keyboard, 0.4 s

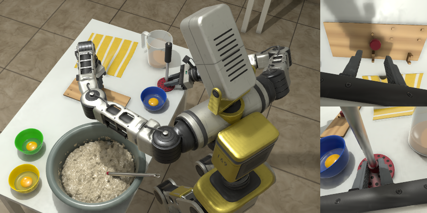R 72 1378 1168, -86 50 9, 10 0 100, 21. L -238 1314 1096, 6 100 2, -82 4 57, 48. Base. Camera 1403, 2 80 60, 100 -3 0

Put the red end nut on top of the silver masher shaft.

R> x21 L> a3 f13 k1 q2 j2
